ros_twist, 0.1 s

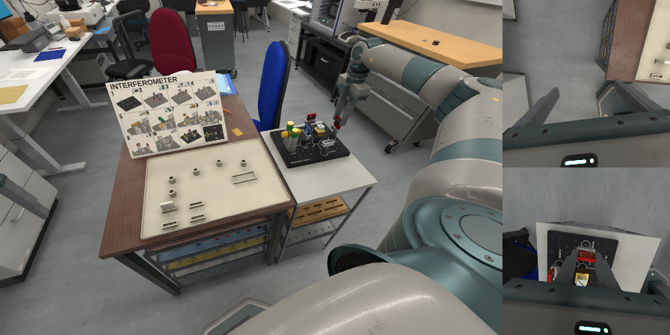R 541 -717 866, 0 0 -100, -97 26 0, 39. L 561 329 937, 0 0 -100, -1 -100 0, 128. Camera 123 -41 1341, 58 -34 -74, -50 -86 0

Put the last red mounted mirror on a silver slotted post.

right_twist: {linear: {x: 0.001, y: -0.003, z: -0.014}, angular: {x: 0.00, y: 0.00, z: 0.00}}
right_gripper: {position: 0.029}
left_twist: {linear: {x: 0.000, y: 0.000, z: 0.000}, angular: {x: 0.00, y: 0.00, z: 0.00}}
left_gripper: {position: 0.128}
